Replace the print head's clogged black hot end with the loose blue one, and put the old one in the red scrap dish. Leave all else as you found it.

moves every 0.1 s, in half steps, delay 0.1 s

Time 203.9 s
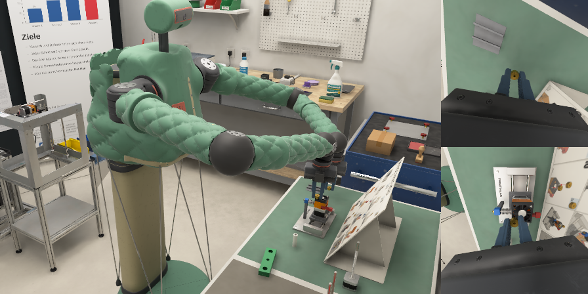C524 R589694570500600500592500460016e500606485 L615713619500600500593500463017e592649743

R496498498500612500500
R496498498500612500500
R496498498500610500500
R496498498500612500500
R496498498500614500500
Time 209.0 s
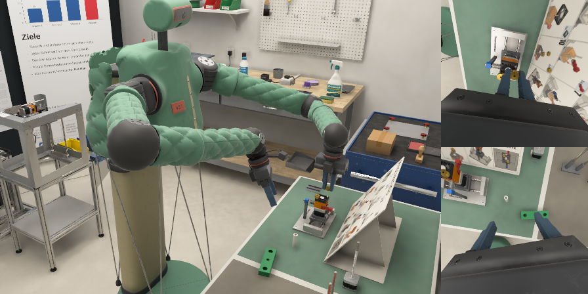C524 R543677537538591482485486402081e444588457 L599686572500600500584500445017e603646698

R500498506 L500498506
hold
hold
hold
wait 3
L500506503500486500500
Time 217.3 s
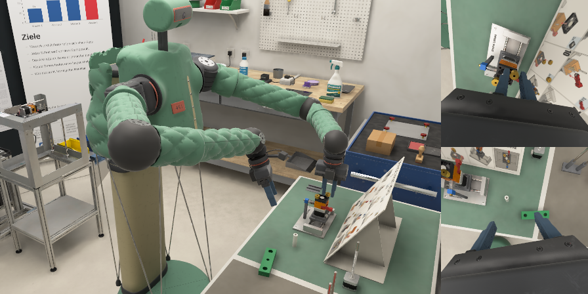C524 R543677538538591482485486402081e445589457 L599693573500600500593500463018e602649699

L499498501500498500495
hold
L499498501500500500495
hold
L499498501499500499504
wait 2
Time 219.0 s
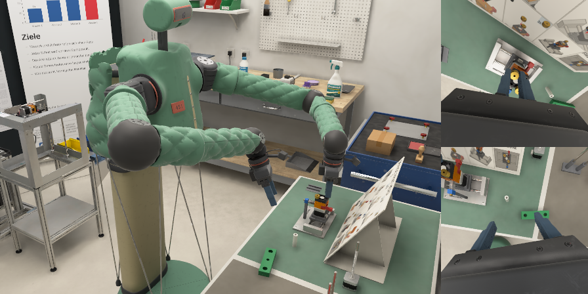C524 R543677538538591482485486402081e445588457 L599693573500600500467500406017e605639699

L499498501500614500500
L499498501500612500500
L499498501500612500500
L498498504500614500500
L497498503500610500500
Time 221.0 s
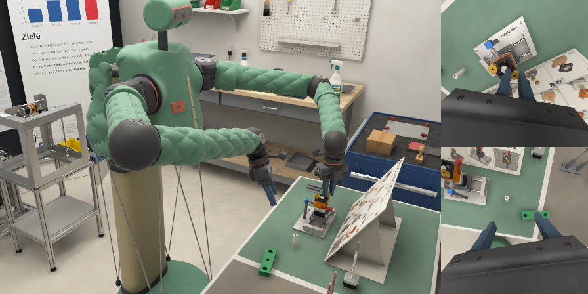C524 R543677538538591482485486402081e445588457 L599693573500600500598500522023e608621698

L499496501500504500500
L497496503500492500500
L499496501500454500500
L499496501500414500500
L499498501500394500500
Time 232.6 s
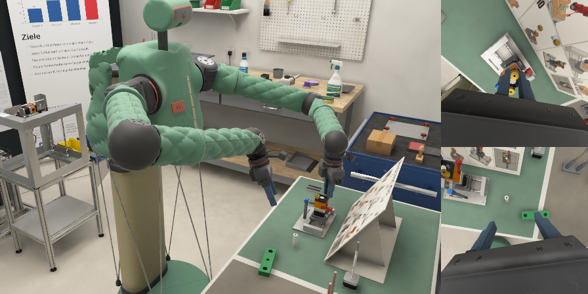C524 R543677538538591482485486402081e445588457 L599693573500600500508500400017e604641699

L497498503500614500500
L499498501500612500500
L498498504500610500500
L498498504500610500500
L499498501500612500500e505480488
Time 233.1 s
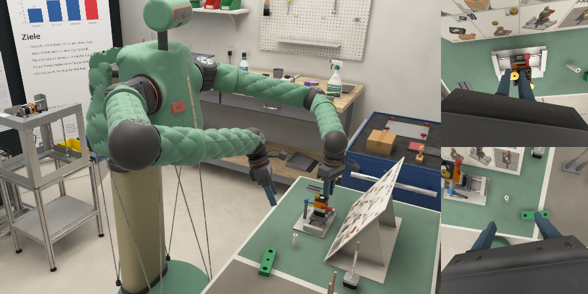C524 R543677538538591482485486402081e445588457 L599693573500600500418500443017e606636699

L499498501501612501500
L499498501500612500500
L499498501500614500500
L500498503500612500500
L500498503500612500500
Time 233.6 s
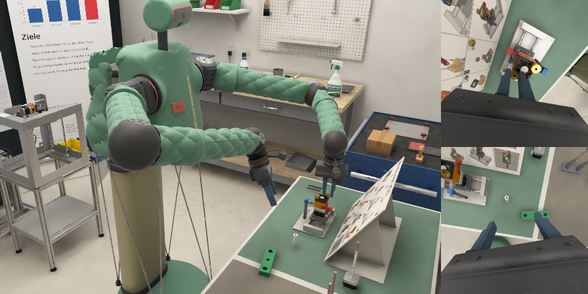C524 R543677538538591482485486402081e445588457 L599693573500600500410500543017e607631699

L500498503500610500500
L499498501500612500500e504484486
L499498501500612500500
L499498501500610500500
L500498503500612500500
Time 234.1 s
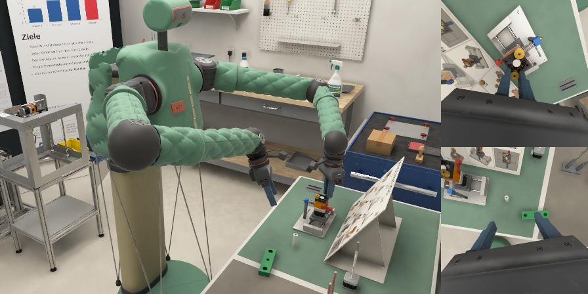C524 R543677538538591482485486402081e445589457 L599693573500600500491500600017e608626699

L500498503500610500500
L499498501501612499500
L499498501501612499500e502486485
L499498501500612500500
L500498503500602500510
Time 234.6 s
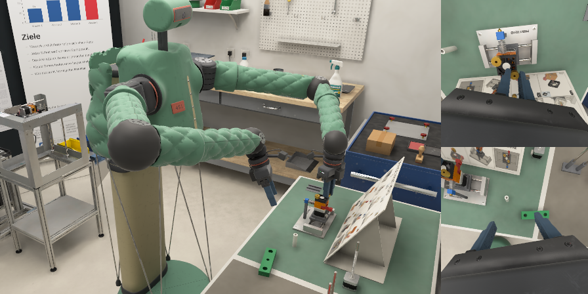C524 R543677538538591482485486402081e445589457 L599693573500600500582500557017e608622698

L499498501500564500500
L499498501500522500500
hold
L498496504500492500500
L498496504500454500500
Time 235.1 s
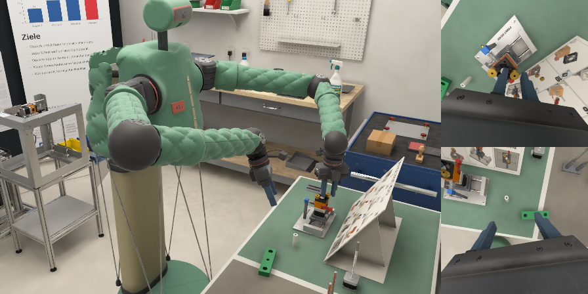C524 R543677538538591482485486402081e445588457 L599694573500600500599500512027e608621698

L499498501500414500500
L499498501500394500500
L499498501499388499500e499512490
L499498501499390499500
L497496503500388500500
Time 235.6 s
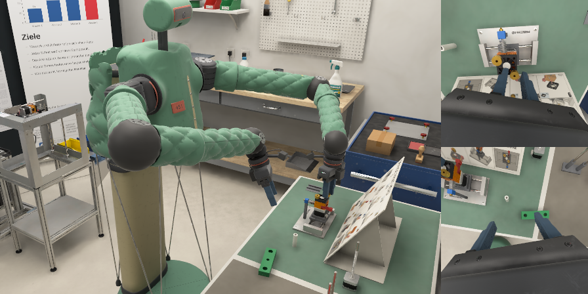C524 R543677538538591482485486402081e445589457 L599694573500600500565500576027e608623698

L498496504500388500500
L500498503500386500500
L499498501500390500500
L499498501500388500500
L499498501499386499500
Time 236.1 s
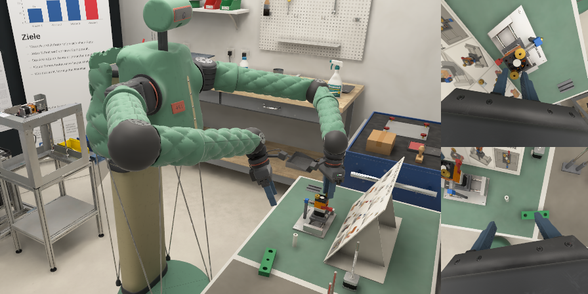C524 R543677538538591482485486402081e445589457 L599693573500600500468500595027e607627699

L499496501499386499500e498514491
L497498503500390500500
L499496501500388500500
L500498503500388500500
L500498503499386499500
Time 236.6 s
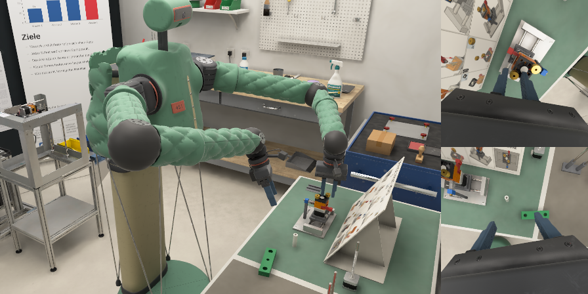C524 R543677538538591482485486402081e445589457 L599694573500600500402500520027e607631699

L499498501499388499500
L497498503500388500500
L499496501500390500500
L499498501500388500500e496518490
L499496501500390500500
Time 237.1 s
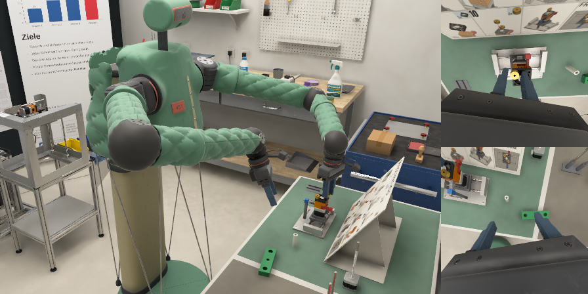C524 R543677538538591482485486402081e445588457 L599694573500600500434500425027e605638699

L498498504500388500500
L498500504501388499500
L499498501501388499500
L499496501500388500500
L499498501499388499495
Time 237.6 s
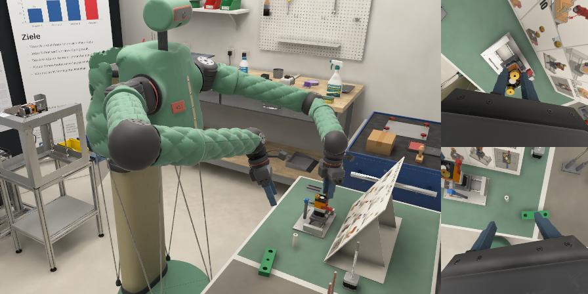C524 R543677538538591482485486402081e445588457 L599694573500600501532501405027e604643699

L499498501499390499500
L499498501500398500500e493522490
L499496501500434500495
L499498501500476500500
L499498501500496500495
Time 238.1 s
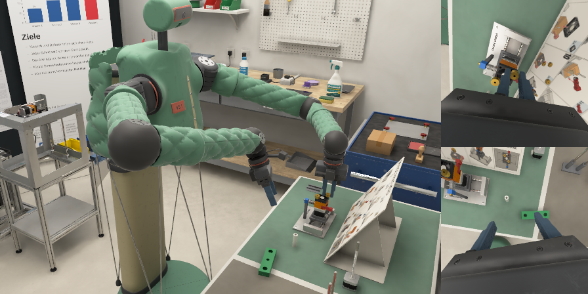C524 R543677538538591482485486402081e445588457 L599693573500600500594500465018e602648699

hold
L497498503500502500495
L497498503500502500504
hold
hold
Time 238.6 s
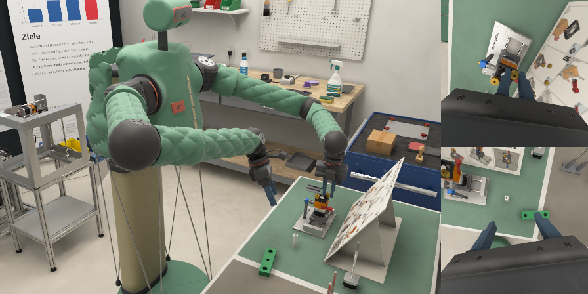C524 R543677538538591482485486402081e445588457 L599693573500600500594500466017e602648699

L499498501500546500500
L499498501500590500500
L499498501500610500500
L499498501500612500500
L498498504500610500500
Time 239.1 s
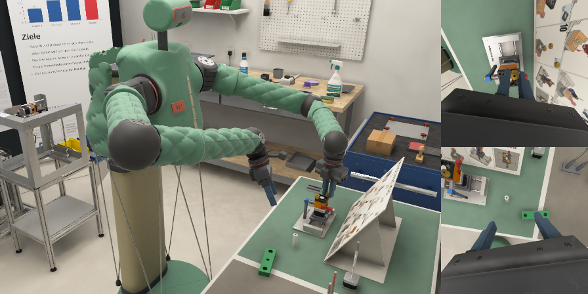C524 R543677538538591481485486402081e445588457 L599693573500600500555500416017e603645699

L497498503500610500500
L499498501501612501500
L499498501501610501500e508474491
L498498504500612500500
L498498504500614500500
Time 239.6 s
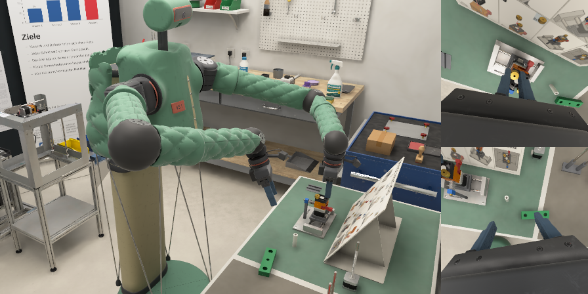C524 R543677538538591482485486402081e445588457 L599693573500600500456500410017e605639699

L499498501500612500500
L499498501500612500500
L499498501500612500500
L499498501500610500500
L499498501500610500500
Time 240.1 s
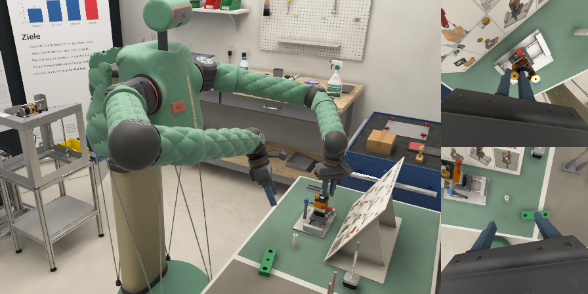C524 R543677538538591482485486402081e445588457 L599694573500600500400500492017e606633699

L500498503500612500500e503484489
L500498503500612500500
L500498503500614500500
L499498501500614500500
L499498501500610500500
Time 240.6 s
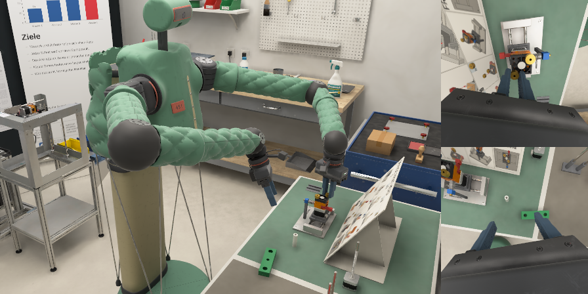C524 R543677538538591482485486402081e445588457 L599694573500600500443500582017e607629699

L499498501500612500500
L499498501501610501500e503484489
L499498501500610500500
L499498501500612500500
L500498503500614500500
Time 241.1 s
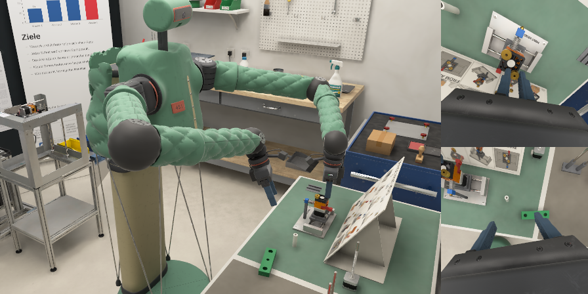C524 R543677538538591482485486402081e445589457 L599694573500600500543500590017e608624698

L500498503500610500500
L497498503501610499500
L497498503501602499510
L499498501500564500500
L500498503500522500500
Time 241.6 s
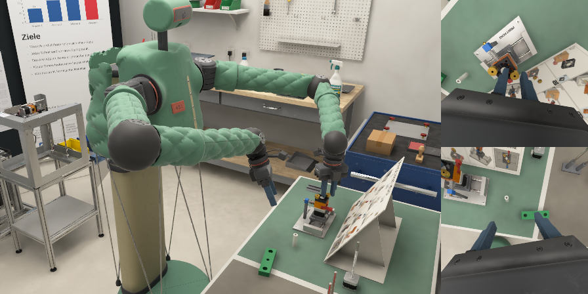C524 R543677538538591482485486402081e445589457 L599694573500600500599500516027e608621698

L500496503500504500500
L499496501500492500500e501498489
L499496501500454500500
L499496501500414500500
L498498504500392500500
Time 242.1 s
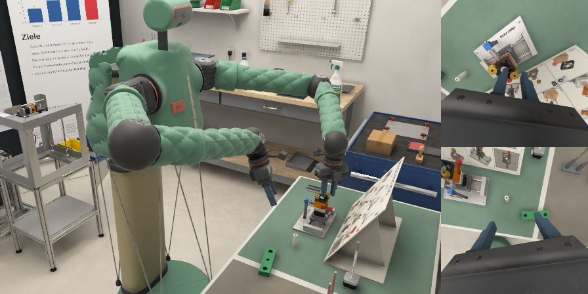C524 R543677538538591482485486402081e445588457 L599694573500600500594500534027e608620698

L500498503499390499500
L499498501499388499500
L497498503500388500500
L497498503500390500500e499512490
L499496501500388500500
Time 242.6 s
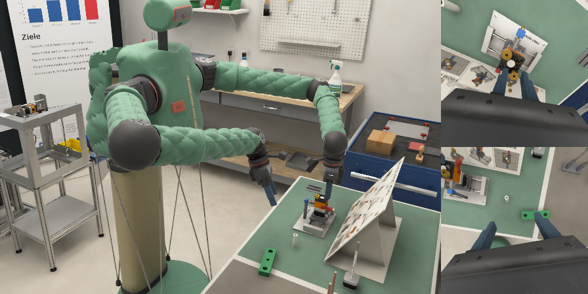C524 R543677538538591482485486402081e445588457 L599694573500600501520499598027e608625698

L499496501499386499500
L499498501499390499500
L500498503500386500500
L500498503500386500500
L499498501500390500500
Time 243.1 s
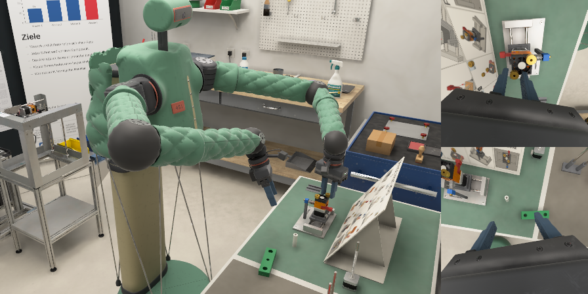C524 R543677538538591482485486402081e445589457 L600693573500600501425500566027e607629699

L497498503499388499500
L499496501499390499500e496520493
L499498501500386500500
L499498501500390500500
L497498503500388500500
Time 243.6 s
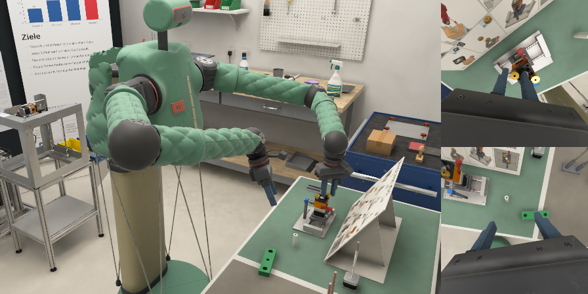C524 R543677538538591482485486402081e445588457 L599694573500600500405500468027e606634699

L500496503499388499500e496518490
L500498503500388500500
L499496501500388500500
L499498501500386500500
L497498503501388499500
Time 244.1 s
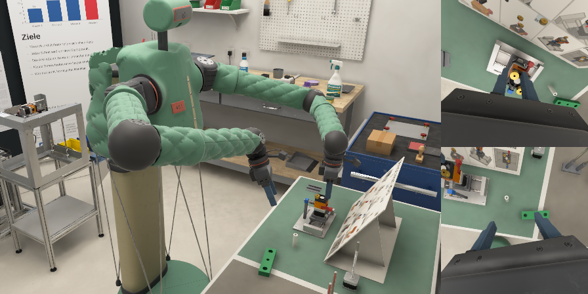C524 R543677538538591482485486402081e445589457 L599693573500600500480500402027e605639699

L499498501501388499500
L499498501499386499500
L500498503499388499495e493524493
L498496504500388500500
L499496501500396500495
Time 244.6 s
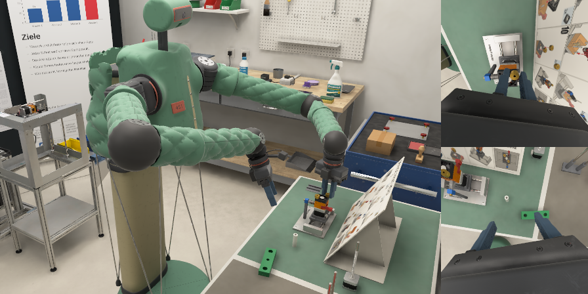C524 R543677538538591482485486402081e445589457 L600694573500600500575500433022e603645699

L499498501500438500500
L499498501500476500495
hold
L499498501500500500495
L499498501500500500504
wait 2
L499498501500546500490
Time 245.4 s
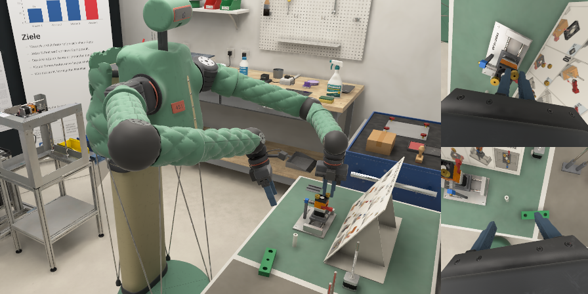C524 R543677538538591482485486402081e445589457 L600694573500600501594500467017e602649699

L499498501500592500500
L499498501500610500500
L499498501500612500500e508476491
L497498503500610500500
L497498503500608500500
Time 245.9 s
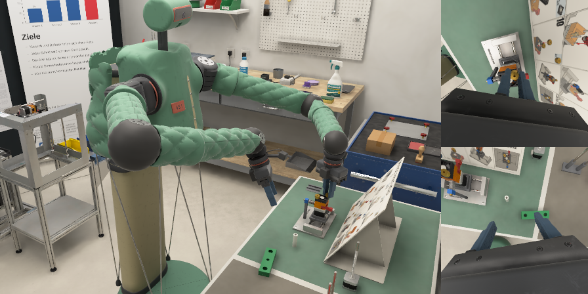C524 R543677538538591482485486402081e445589457 L600694573500600500546500411017e604644699

L497498503501610501500
L499498501501614501500
L499498501500612500500e506478489
L497498503500614500500
L497498503500612500500
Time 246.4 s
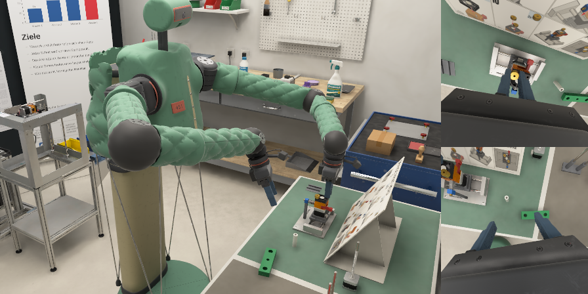C524 R543677538538591482485486402081e445589457 L600694573500600500447500415017e605637699

L499498501500614500500
L499498501501612501500
L499498501500610500500
L497498503500612500500e503484489
L498498504500612500500
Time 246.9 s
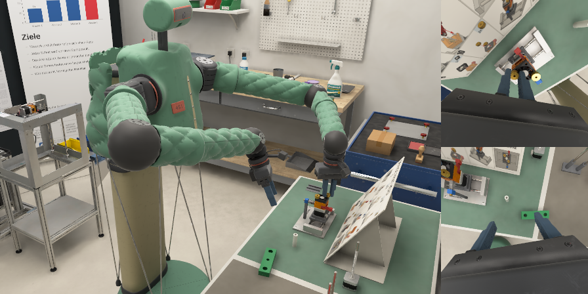C524 R543677538538591482485486402081e445589457 L599694573500600500400500503017e606633699

L500498503500612500500
L500498503500612500500
L500498503501612499500
L500498503501614499500e504484486
L500498503500612500500
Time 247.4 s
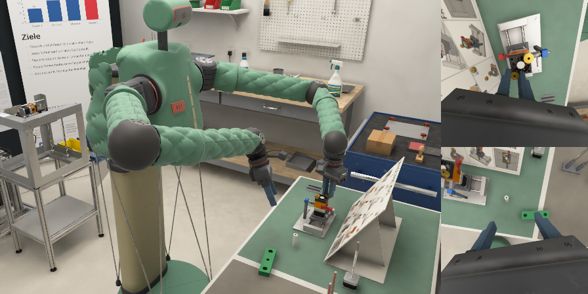C524 R543677538538591482485486402081e445588457 L599694573500600500452500588017e607628699

L500498503501614501500
L497498503501616501500
L497498503500616500500
L500498503500614500500e502488487
L500498503500612500500
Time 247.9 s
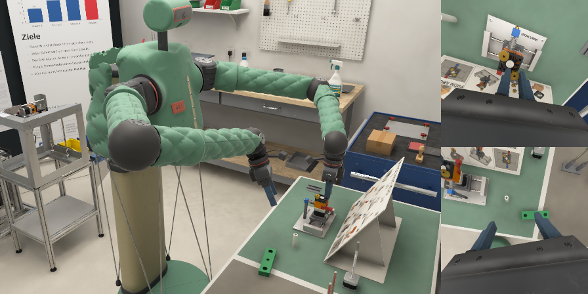C524 R543677538538591482485486402081e445589457 L599694573500600500551500586017e608624698

L497498503500612500500
L498498504500602500500
L499498501500566500500
hold
hold
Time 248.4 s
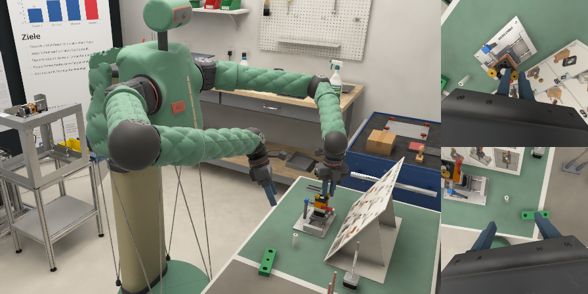C524 R543677538538591482485486402081e445589457 L599694573500600500599500514017e608621698

hold
L499498501500500500514
hold
hold
hold
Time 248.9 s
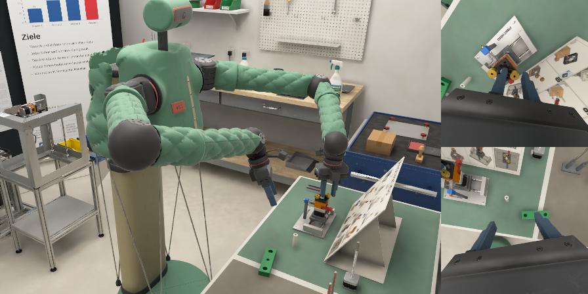C524 R543677538538591482485486402081e445589457 L599694573500600501599500512031e608621698

L498482504
L500456506
L502446517497490497505
L505456536493468493500e499480535
L511470563489442491516
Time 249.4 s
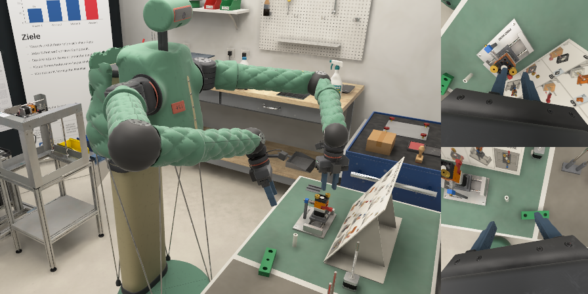C524 R543677538538591482485486402081e445589457 L600686575502600499598499518031e609618700

L518478589484420488500
L521482607478404487511
L522480617472396490500
L522480615466398492511
L523480616463398495500
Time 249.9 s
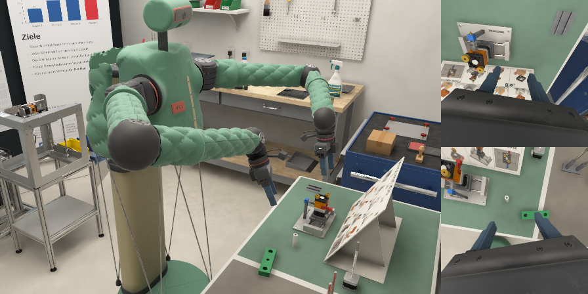C524 R543677538538591481485486402081e445589457 L605681600518598487554501584067e603617729

L521480607463404498509e445506624
L517482594465416499500e446498607
L513486572470436500500
L508490551477454502500
L503492527487476501500
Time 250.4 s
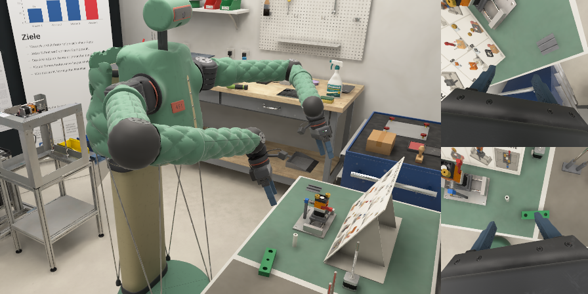C524 R543677538538591481485486402081e445589457 L610677625533591476483530594078e588617763

R499498499 L501496510496490501500
L497498500500498500503
hold
hold
hold
